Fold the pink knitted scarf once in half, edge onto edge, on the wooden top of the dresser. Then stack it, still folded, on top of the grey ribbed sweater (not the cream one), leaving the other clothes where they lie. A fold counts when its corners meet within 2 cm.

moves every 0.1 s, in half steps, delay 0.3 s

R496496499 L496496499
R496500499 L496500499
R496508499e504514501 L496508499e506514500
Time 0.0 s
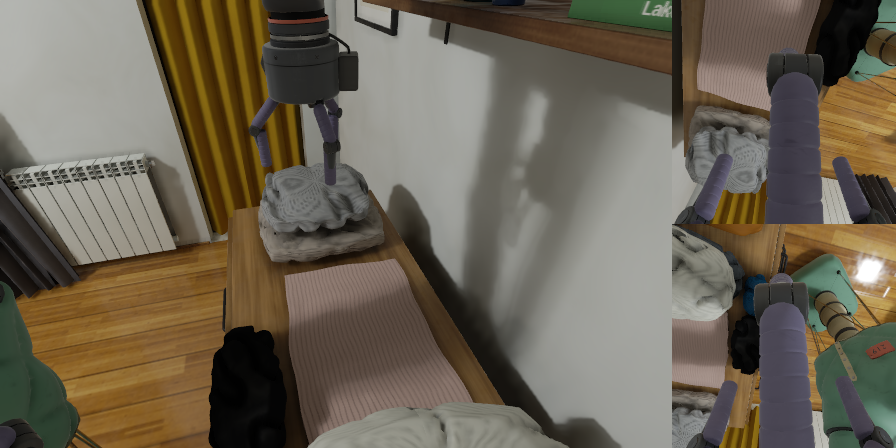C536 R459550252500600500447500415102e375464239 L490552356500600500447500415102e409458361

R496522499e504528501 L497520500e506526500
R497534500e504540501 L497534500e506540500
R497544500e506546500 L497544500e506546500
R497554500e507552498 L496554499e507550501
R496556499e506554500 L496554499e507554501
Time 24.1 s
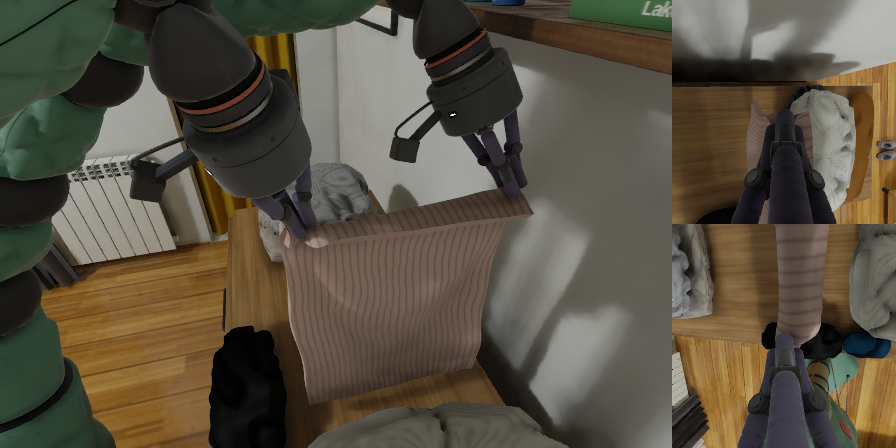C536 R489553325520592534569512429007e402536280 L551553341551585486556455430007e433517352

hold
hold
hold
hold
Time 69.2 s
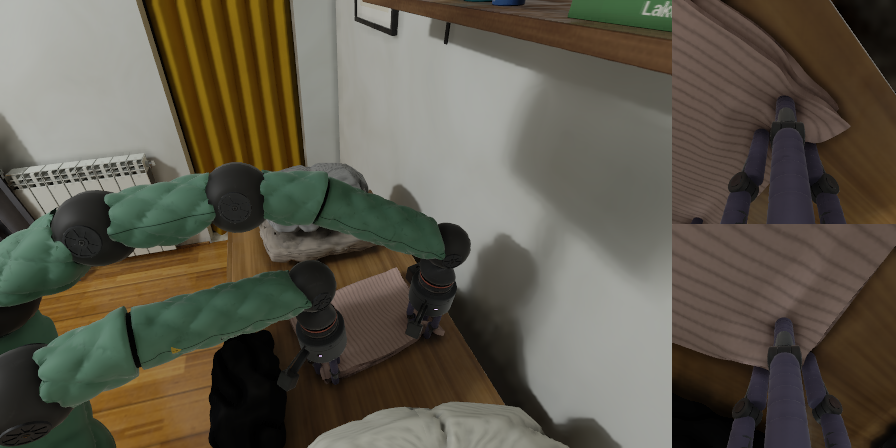C536 R492657346507600505600493494032e410592302 L541657370495599510600505495031e462565357

R483418509511500497490e492424485 L485418511499500499490e486456509
R488432508510500498490 L486434509500502500491e489466506
R492458503506500500490 L492458506500500500494
R496480502503500500490 L494480503500500500494
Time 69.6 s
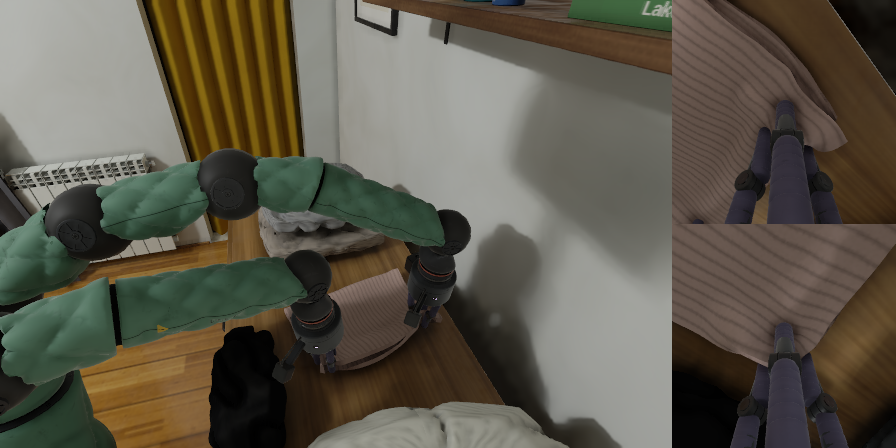C536 R491648348508599510600492494023e410572298 L540648372495599510600505495019e460558358

L497492500500500500495
R496496499500498500490
R494496497500500500494
R494496497500500500494
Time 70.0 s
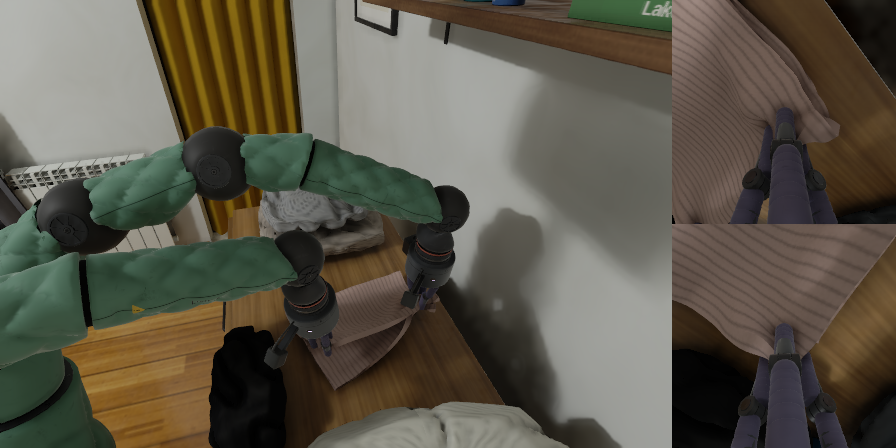C536 R490640349509599514599492493021e409564297 L539640373495599509600505494009e458552359

R494496497500500500494
hold
hold
hold
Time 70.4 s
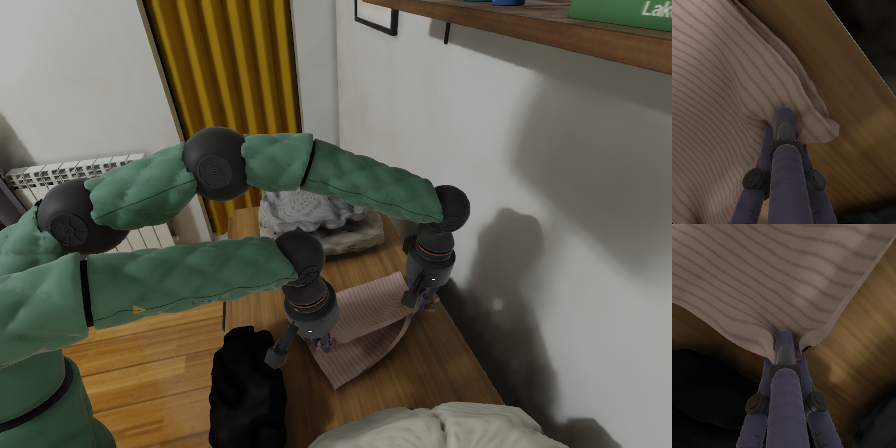C536 R490640349509599514599492493008e409564297 L539640373495599509600506494009e458552359

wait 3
R500504492503500500500 L504508493499500499500
R506512484506500500500 L512524484
R512520478506500500500 L519538476497500497500
R513522477506500500500 L521542473496500496500
R508522480506500500500 L516538479
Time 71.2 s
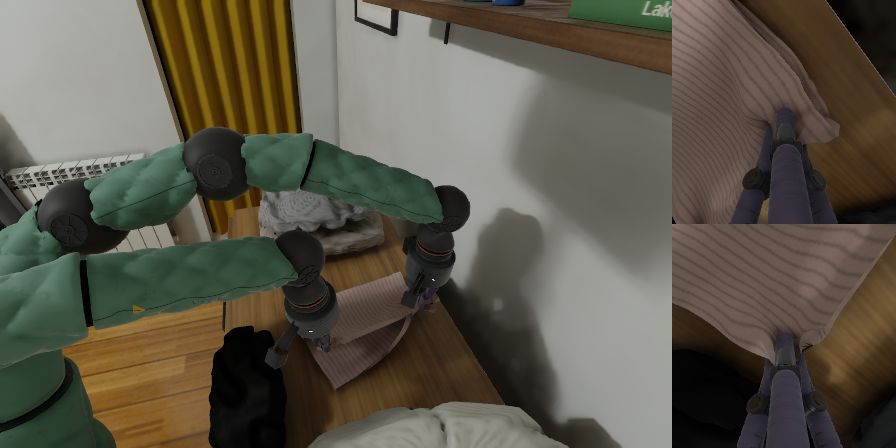C536 R490640349509599515599492494008e409564297 L539640373495599509600506494009e458553359

R502518483 L508536488
R495516487503500500500 L499532499
R491516492 L492530506
R488514495 L489528509
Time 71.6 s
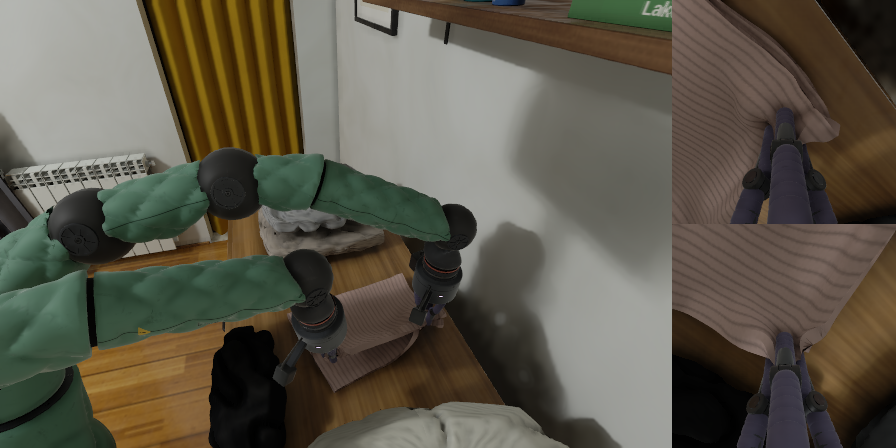C536 R493644345510598518599491494008e411566293 L543648368496600507600505494009e461560357

R487514496 L488524511
L490516508
hold
hold
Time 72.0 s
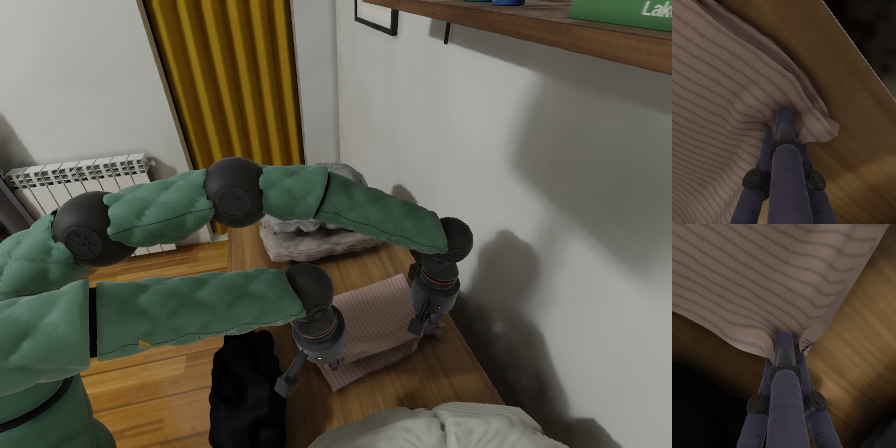C536 R493647344510598520599491493008e412566292 L542655368496600506600504494009e462562357

hold
R497502492 L499502501
R502506486 L500500500
R506510481 L503498500
R508512480 L503496500
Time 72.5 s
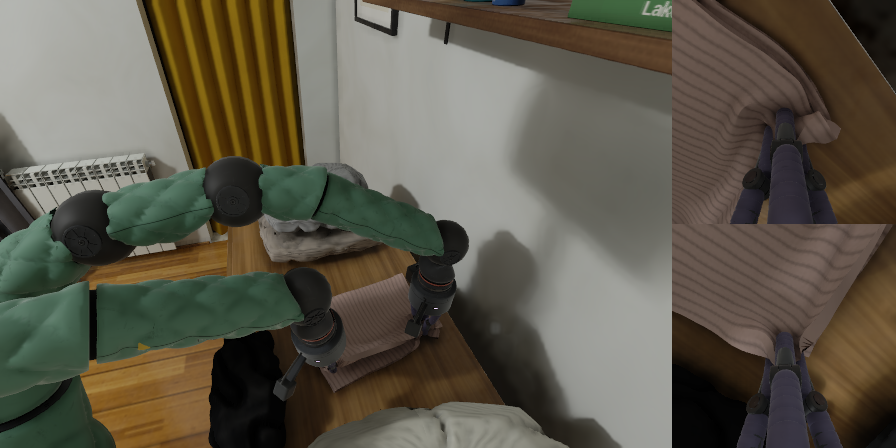C536 R493649344510597520599491493008e412566292 L541656369497600506600504494009e462563358

R508512480 L503494500
R506512481 L503492500
L501492499
hold
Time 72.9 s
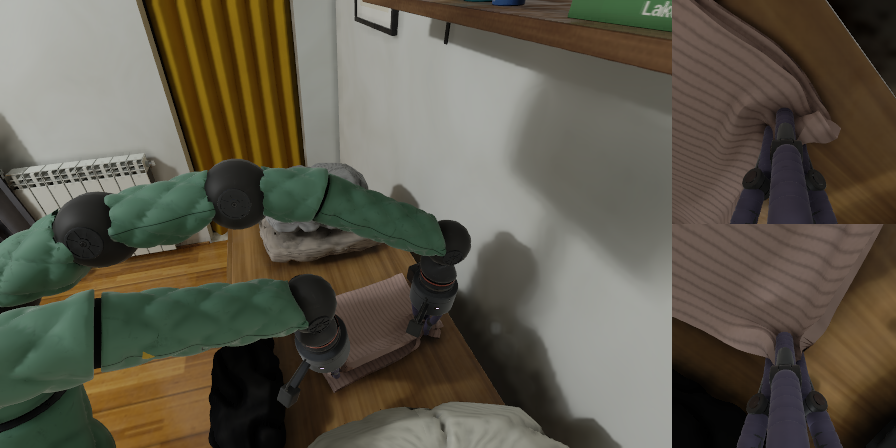C536 R495650342510597520599491494008e413568291 L542656369496600506600504494009e462563357

hold
R493498496
hold
R493498496500500500540 L499496501499498499540
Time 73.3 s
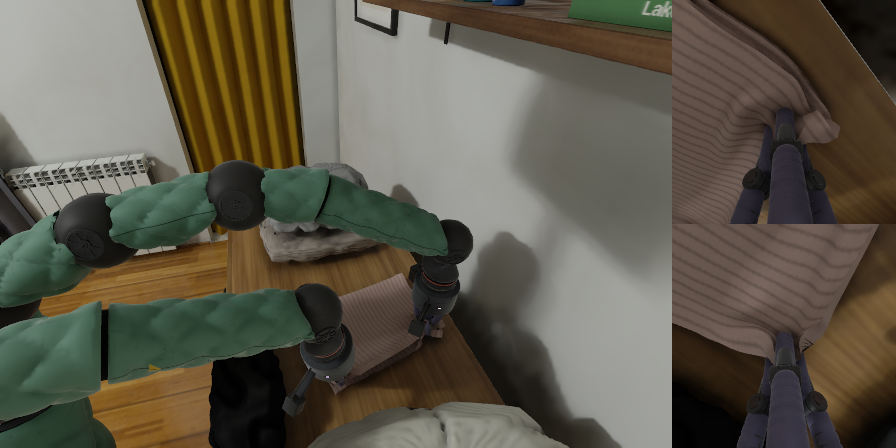C536 R496652340510597520599491494008e414570290 L543655368496600506600504494009e462564357

R493498496500500500540 L499496501499498499540
R494498497500500500540 L497496503500500500540
R494498497499500501540 L497494503501500499540
R494496497499500501540 L496496502501500499540
R496496499500500500535 L494496500500500500540
L496496499500500500528
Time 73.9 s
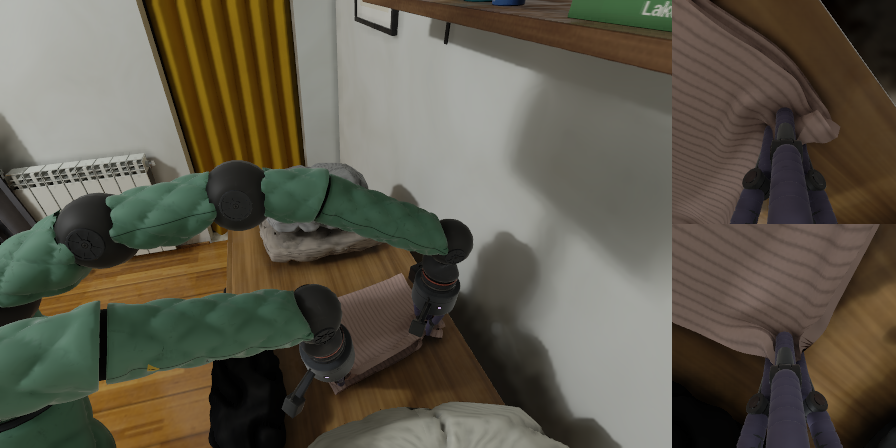C536 R496652340510597520599491494013e413570290 L543655368496600506600504494009e462564357

hold
hold
hold
hold
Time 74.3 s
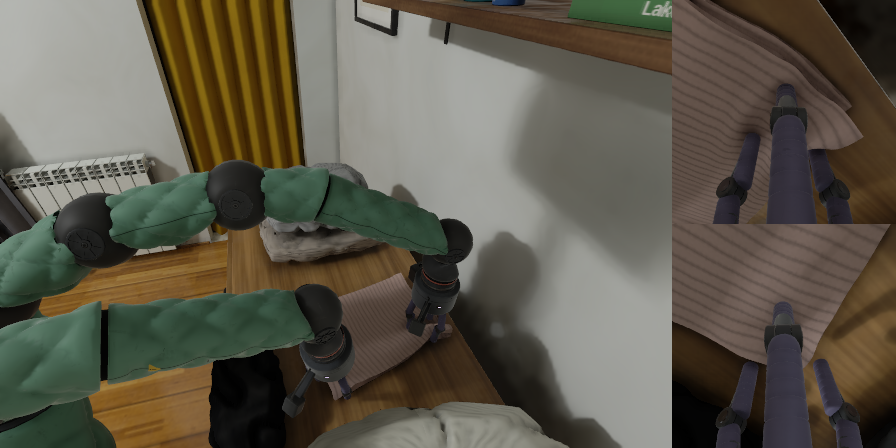C536 R496653340510598520599491494059e414570290 L543655369496600506600504494049e462564357

hold
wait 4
R496482499 L497482500
R496468499 L500466500500502497500
R494464503 L507452501501506493500
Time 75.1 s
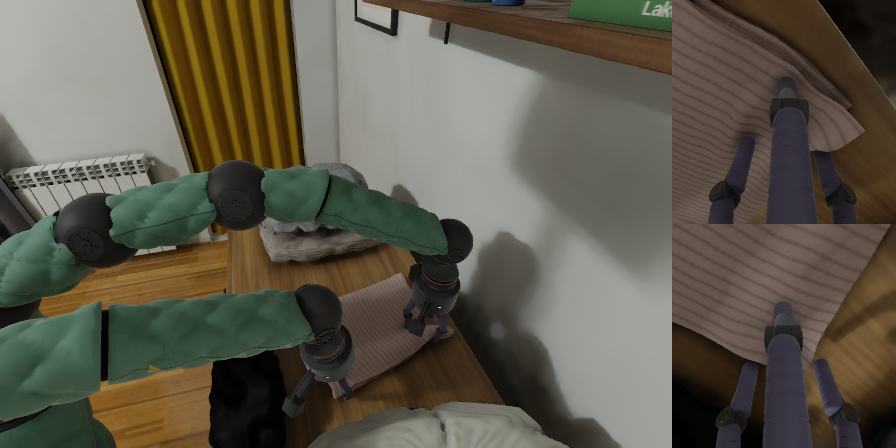C536 R496653340510598520599491494059e414570290 L543655369496600506600504495060e462564357

R492472506 L516450501502510489500
R493484507 L520458502502510489500
R495490506 L520466502502510489500
hold
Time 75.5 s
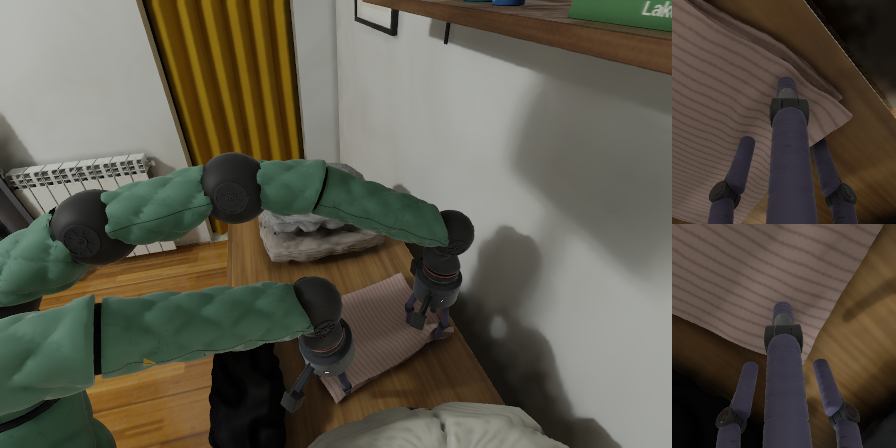C536 R496648340510598520599491494059e413568290 L544650369499600507600501492060e461561357

L503488500
hold
R496496499
hold
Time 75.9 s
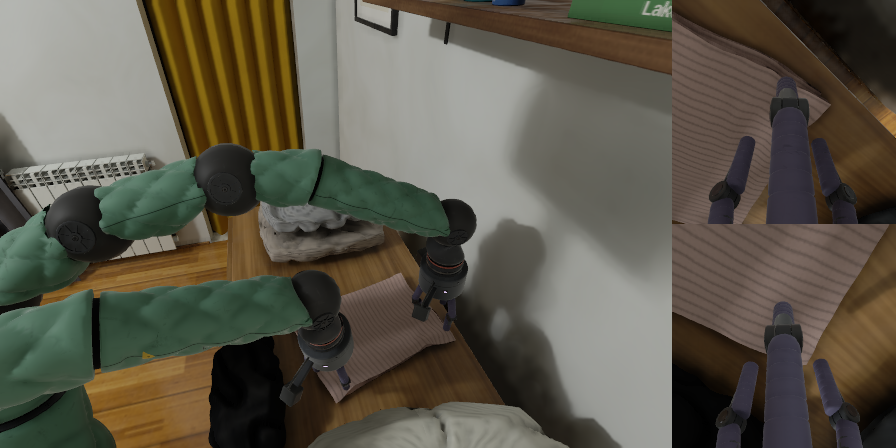C536 R496647341510598520599491494059e413568291 L548645369505600508599496487060e460557357

R496498499500500500504 L494498497
R495504493 L487508488500496506500
R495512487500500500508 L478518480502490510504
R496520483 L473528473502488513500
R496524483 L475534474504488514500
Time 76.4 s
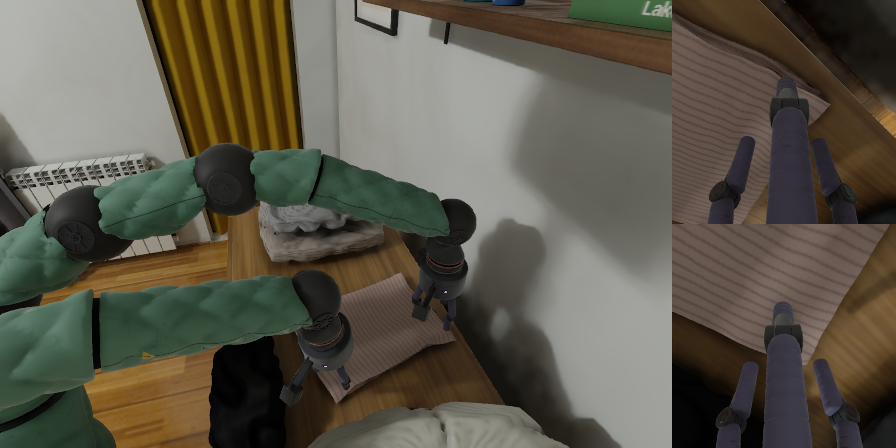C536 R496647341510598520599491494059e413568291 L547645369505600508599496487060e460557357

R497526489 L481534483502492510500
R497528494 L488532492500496506500
R497528497 L494528497
R496526499 L496526499
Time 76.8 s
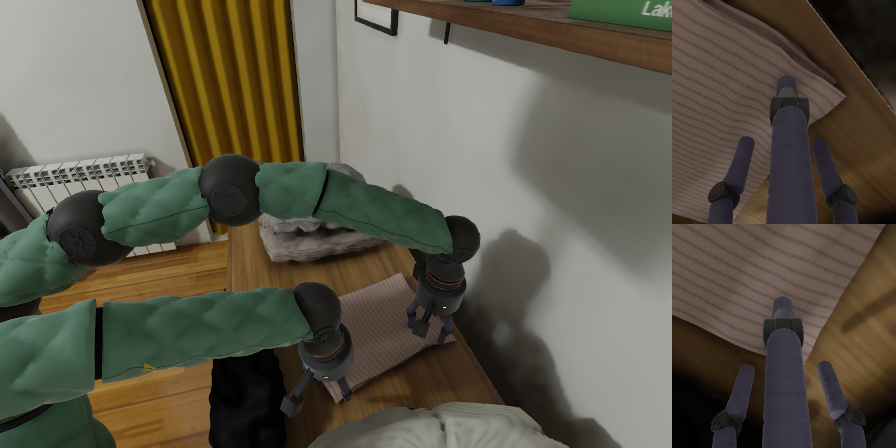C536 R496652339509598520599492494067e413568289 L544651365497600509600504494064e462560355

R496516499 L496516499
hold
hold
hold
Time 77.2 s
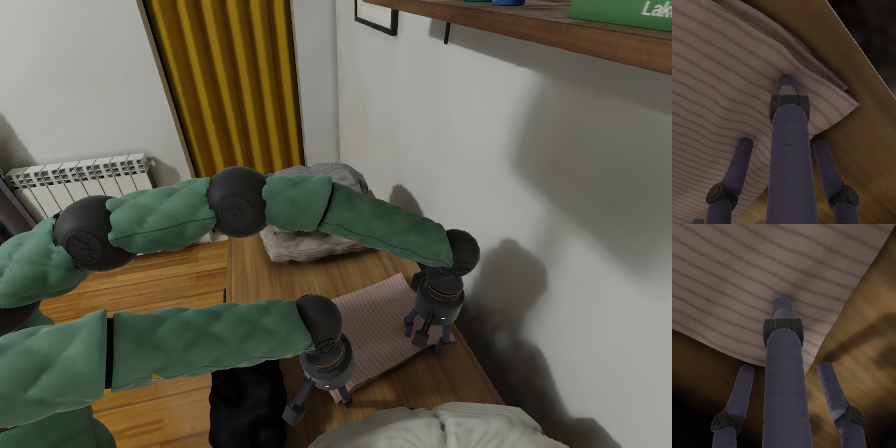C536 R496657338509598520599492494067e414571289 L543657364495599509600505495064e463565354

hold
R496500502500500500481 L494498500500500500490
R496500504500500500465 L492498500500500500490
R498500509 L490498502500500500490
R498500511501498499460 L487496502
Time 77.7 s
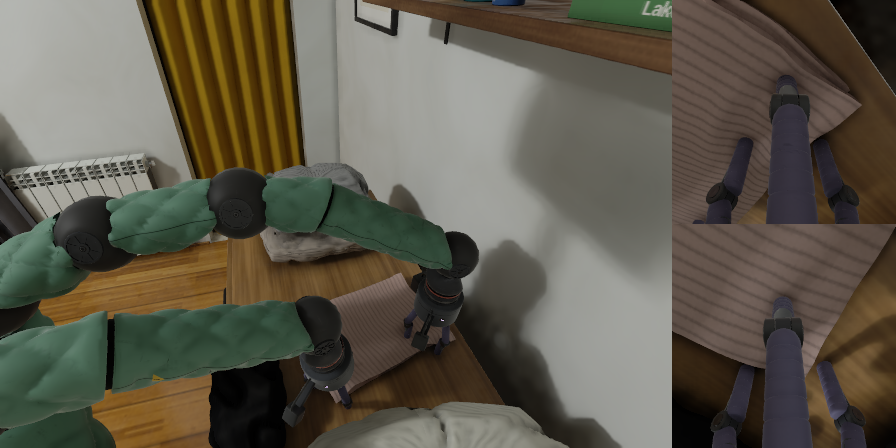C536 R496657338510598519599491494067e414572290 L543657364495599509600505495064e463565354

R498500514503498500460 L487498502
R497502516501498501460 L487498502500500500490
R498502514501500501490 L487500502500500500490
R495502512500500500491 L490498502500500500490
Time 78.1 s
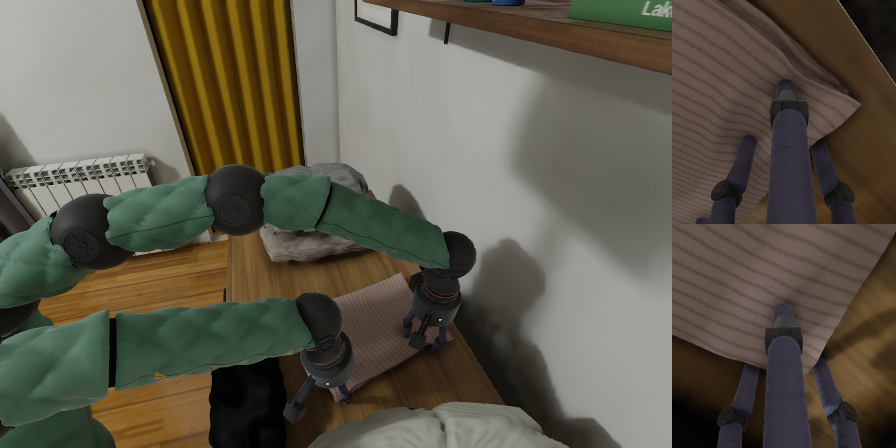C536 R496657340510598519599491494048e414573291 L542657365495599509600505495054e463564355

R495500509500500500491 L490500502500500500490
R496500507500500500490 L490500502500500500490
R499500504500500500490 L492502500500500500490
R497502503501500499490 L496500499500500500490
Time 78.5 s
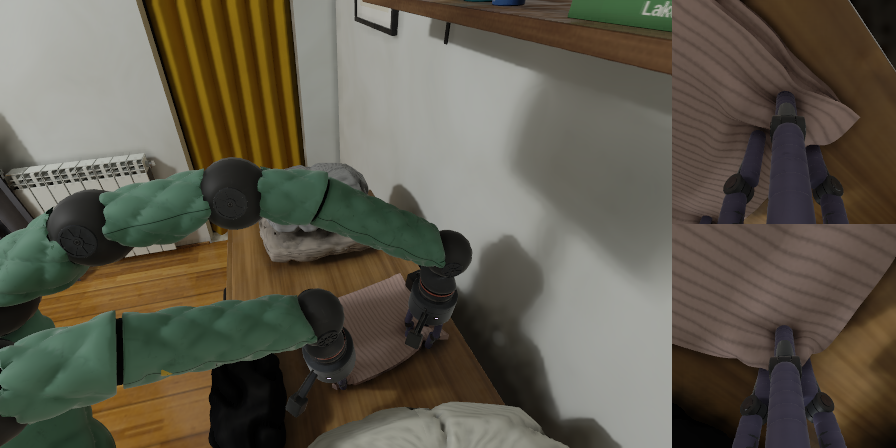C536 R497657342510598520599491494024e414577292 L540657365495599509600505495035e462562355

R494500500501500499490 L496500499500500500490
R493500496500500500494 L497500497500500500490
R494500497500500500491 L497502497500500500492
R494500497499500501494 L497500497500500500493
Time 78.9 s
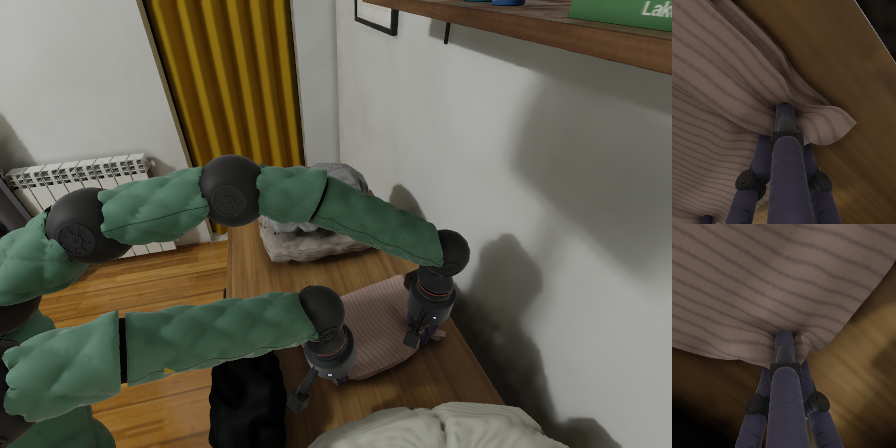C536 R497657343510597520599491494016e414579293 L540657366495599510600505495018e462561356

R493500499500500500495 L496500499499500499493
R493502499500500500495 L497500500499500499494
R493500496500500500495
hold
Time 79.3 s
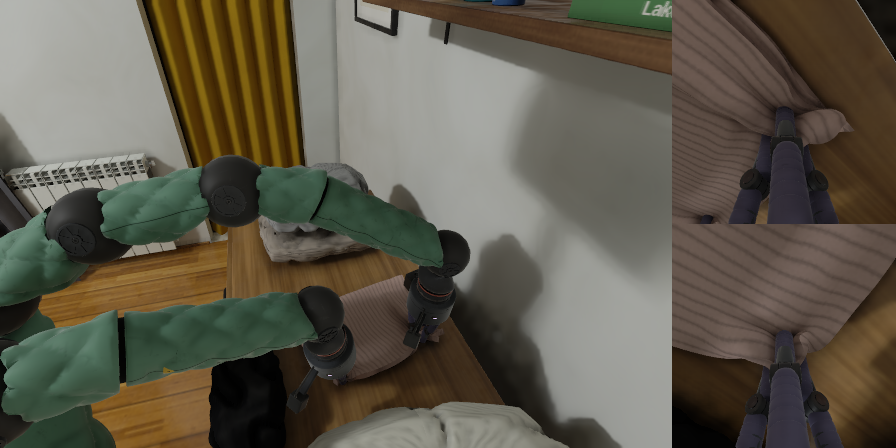C536 R497657343510598520599491493011e414578293 L540657365495599510600505495013e462561356

hold
R490480502 L493480502
R485456505501498501500 L487456505
R481428509503498500500 L482428508500500500500
R481410509504500498500 L479412511
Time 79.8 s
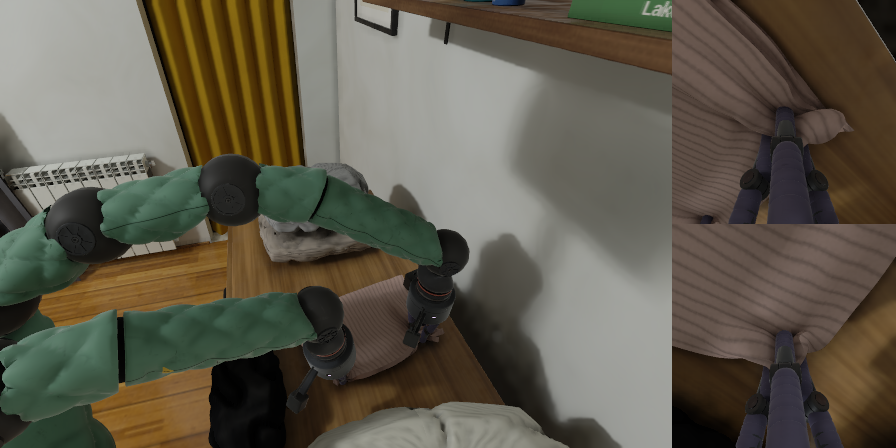C536 R497657343510597520599491493011e414578293 L540657366495599509600505495013e461561356

R482418508504500498500 L481418509
R485436508 L485436508
R489462503 L489462503
hold
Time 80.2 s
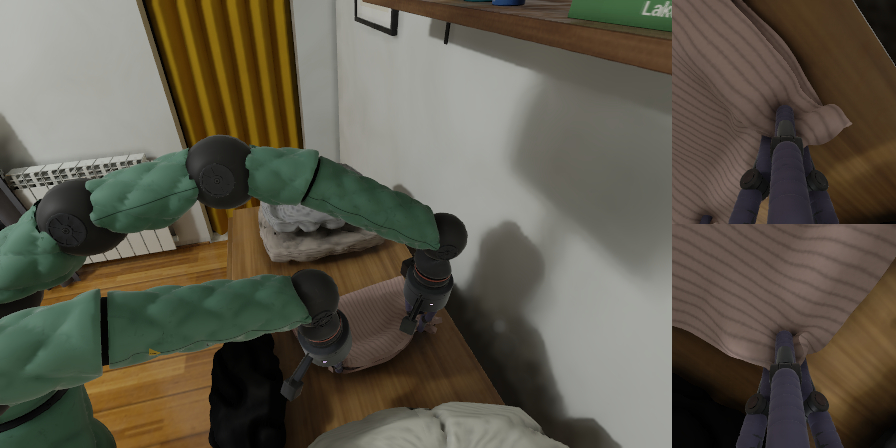C536 R495647345510597521599491494010e412568292 L537647367495599509600505495013e458553357

hold
hold
R496496499501500499500
hold
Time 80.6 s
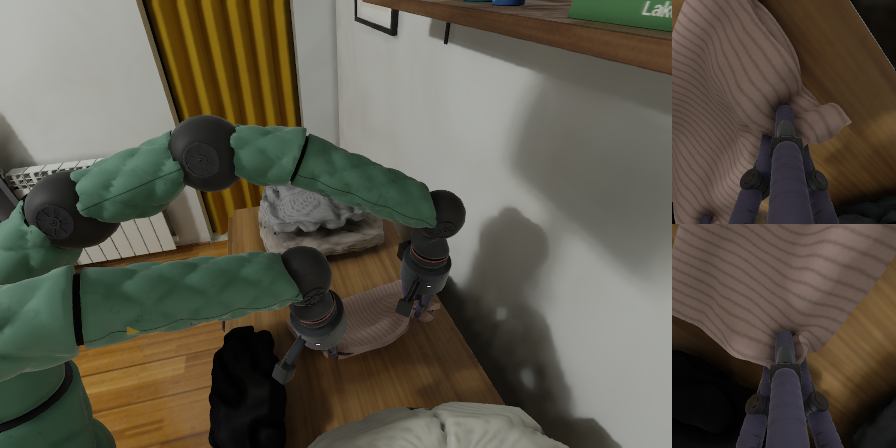C536 R493639346510597522599491494010e411562292 L535639368495599509600505495013e456548358

hold
hold
R490478505504498498500 L489476509500500497500
R482458511508496497500 L480456519501496496500
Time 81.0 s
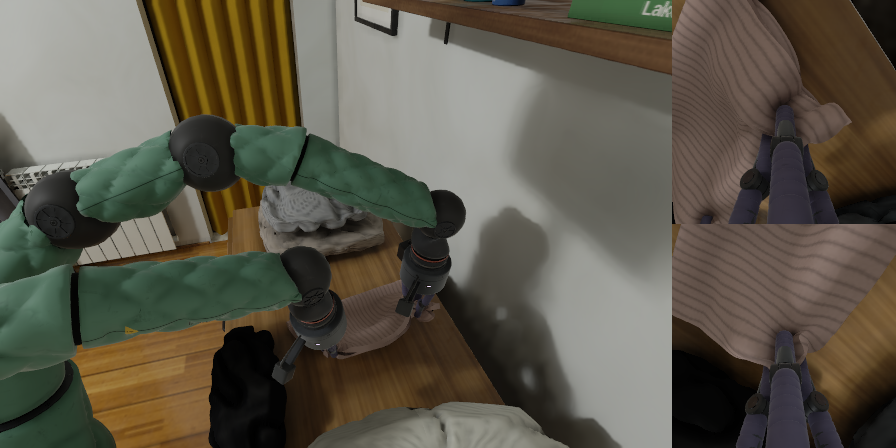C536 R493639346511597523599490494010e411561292 L535639368495599509600505495013e455548358

R474428520512492492500 L466426531501494493500
R464410524515490492500 L455406540500490492500
R460398529517488491500 L450394546501488490500
R459394533519488491500 L449388551501488490500
R459392533519486491500 L449388551501488490500
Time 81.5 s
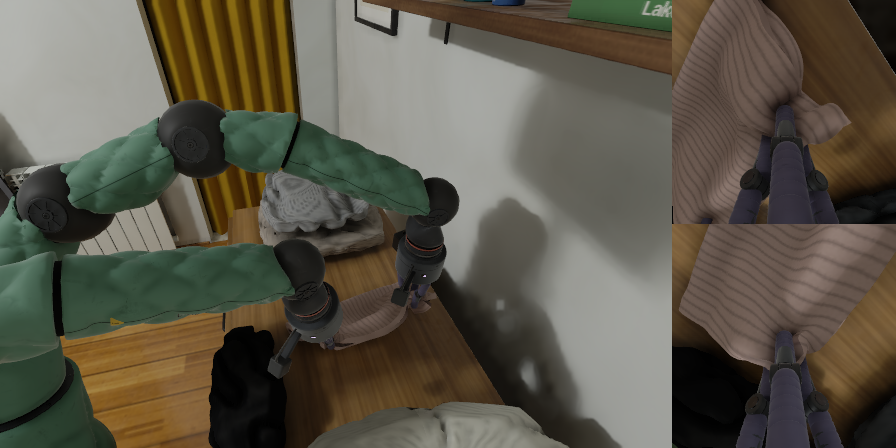C536 R492633348512596527599489496010e408555290 L533633371497600509600503497013e451542360

R460392532519486491500 L447386552501488490500
R461392534521486492500 L446388554500486492500
R461398540524486492500 L446390559501486493500
R464410548528484493500 L445402572500482500500
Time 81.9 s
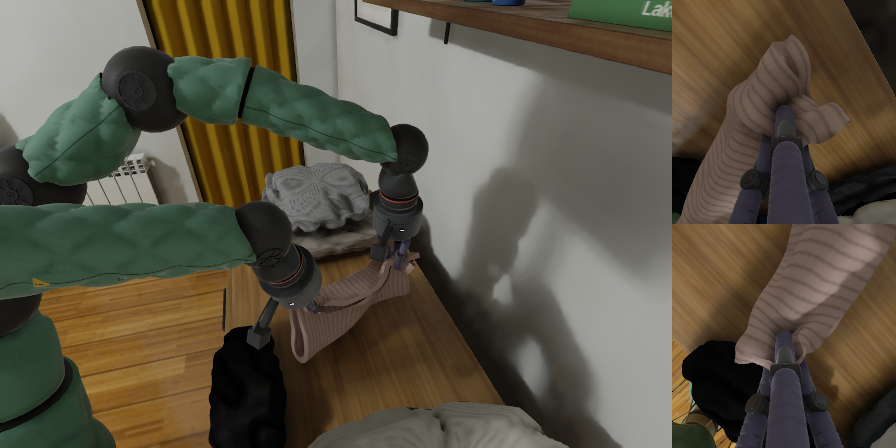C536 R485615354515591538599483501010e401539287 L524614380503599510600496504013e438527364

R467422557531482493500 L445412582500480506500
R471434565535480494500 L445420590501478511500
R471438571537478495500 L447424595502478513500
R472440572538478494500 L447426595501478514500
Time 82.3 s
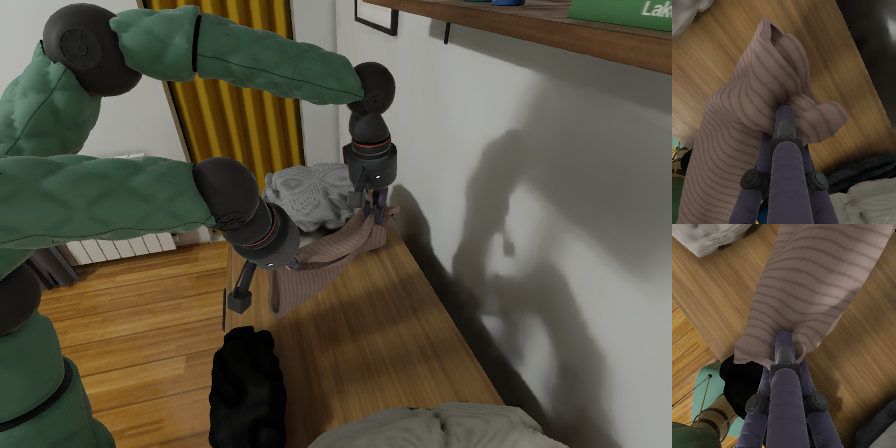C536 R478597361516584552597477507010e395529284 L515595391507599510599492513012e426517366

R472438572538478494500 L445426596501478514500
R471438571539478495500 L444426595501478514500
R472440572539478495500 L445426596502476513500
R470446575539478495500 L442434596503476511500
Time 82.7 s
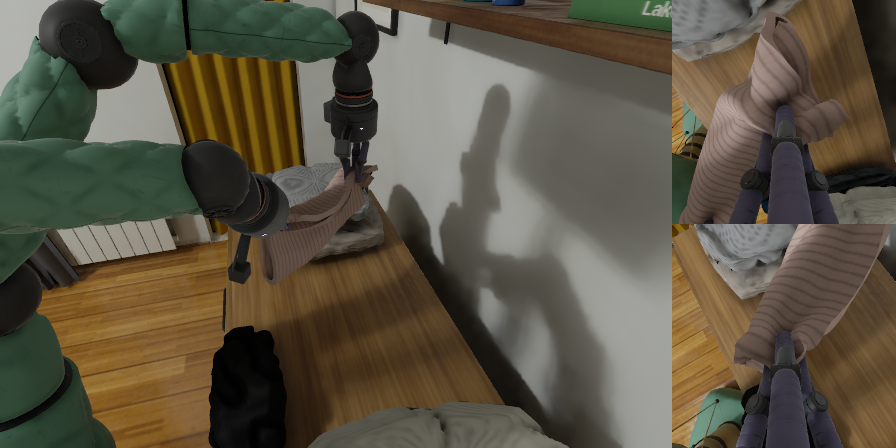C536 R474586374511570570595471514010e393528285 L506582408499599511597498526012e424517370

R468454577539478495500 L438442601506476511500
R464468581542478498500 L431460602509476508500
R460484585544478499500 L426476603514476505500
R458496588544480499500 L422488604517476502500
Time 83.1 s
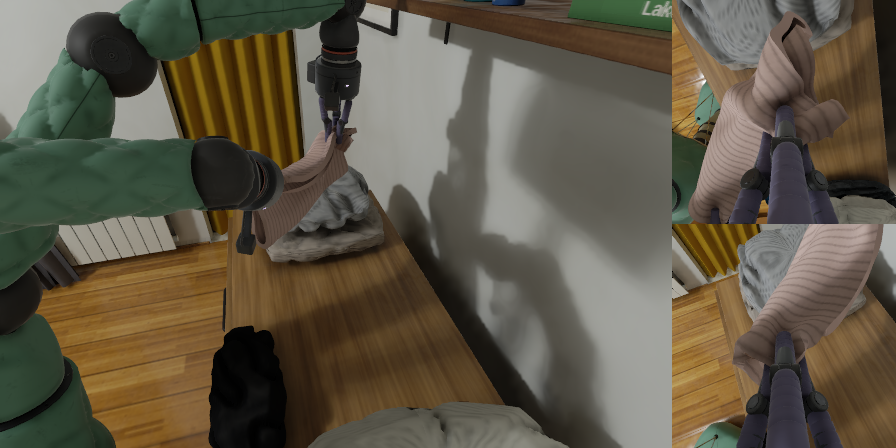C536 R469576387503552585592465519009e394531288 L496569425490599510592505539012e427521376

R458498588545480498500 L420492603520476502500
R458500588545482498500 L422492604520476502500
R459504590544482499500e520606570 L423496603520476502500
R465510587541484499500e515622570 L431504600517478502500
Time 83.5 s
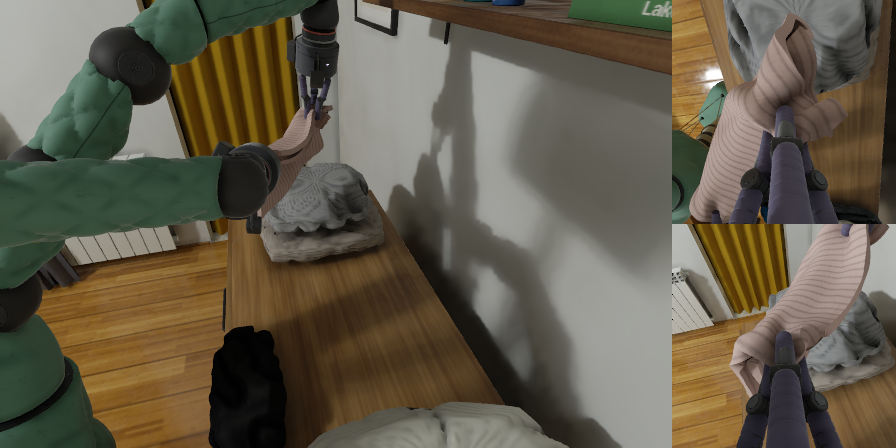C536 R463572403491529595589459521009e397539295 L484564444484598515585506553012e426525382

R471520579537486495500e513640569 L439514591517480502500
R487542559524496489500e507632555 L468536568513484504500
R506562535509506484500e504602534 L498558541507490504500
R525572514498514482500 L526576519
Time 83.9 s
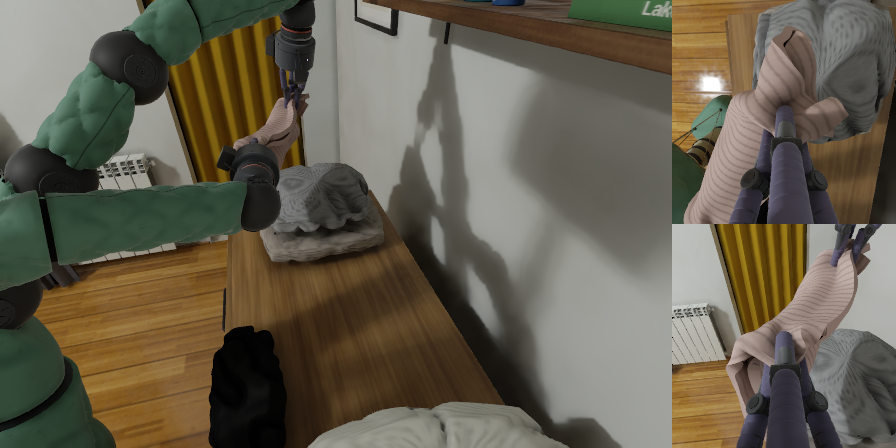C536 R457573419480504598586453519009e400556306 L471564464481595523576500565012e423528389

R536578505491520481500 L540578507501500499500
R538576502488522478500 L544576502500502494500
R538574502486522477500 L545574501500502492500
R540572498486522477500 L544572499499502489500
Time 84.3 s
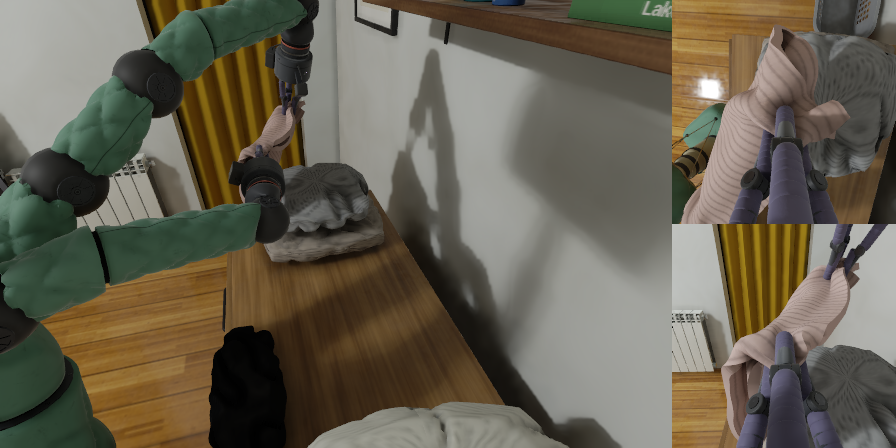C536 R458583428481497598582444514009e401573313 L469573474477594526571498570012e426535394

R541568497485522478500 L547570496499502489500
R539560492483522480500 L545564492498504490500
R536552490484520482500 L545556489498504490500
R535546486482518484500 L542550487498504490500
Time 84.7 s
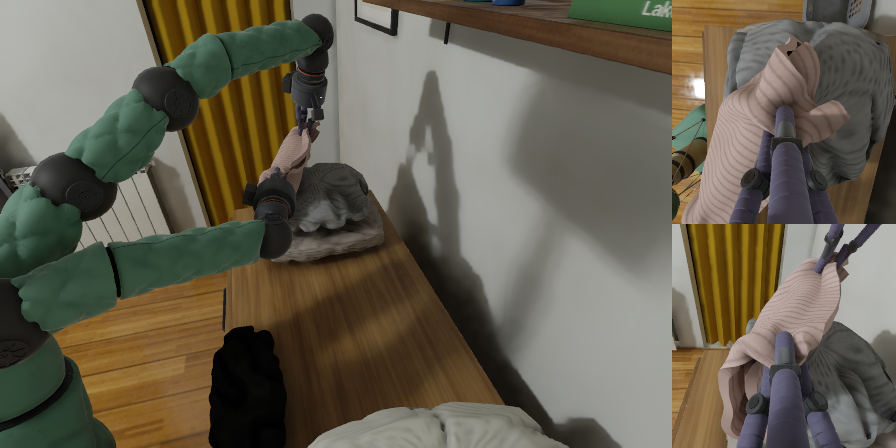C536 R466597429494507600575435509009e402578313 L478588474481595526572496569012e429541395

R533544484482518484500 L542548484498504490500
R535542483482518484500 L542548481495504490500
R535542483482518484500 L542546481495504490500
R535542483482518484500 L543546482495504490500
